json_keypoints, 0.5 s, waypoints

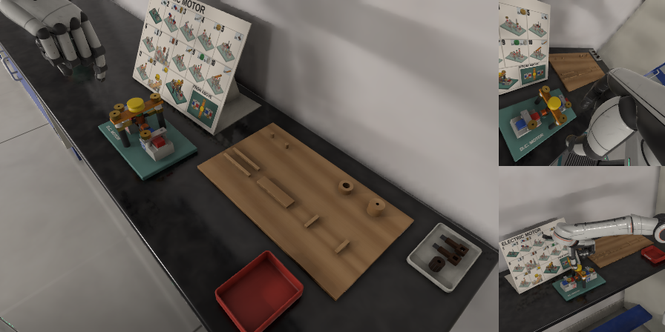R 613 262 229, -1 -6 -100, 15 -99 5, 42, tips 21 23 176, 21 110 178, 9 62 105, -14 57 94, -30 55 84. Base. Camera 216 -368 606, 60 33 -73, 47 -88 -1
{"arm": {"points": [613.8, 268.6, 349.0, 608.0, 292.6, 227.5, 617.3, 231.2, 230.9], "thumb": [21.3, 22.7, 176.3], "index": [21.1, 110.4, 177.8], "middle": [8.6, 61.9, 105.2], "ring": [-14.3, 57.1, 93.7], "little": [-30.2, 55.4, 84.2]}, "base": [0.0, 0.0, 0.000]}

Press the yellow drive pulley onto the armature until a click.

{"done": true}
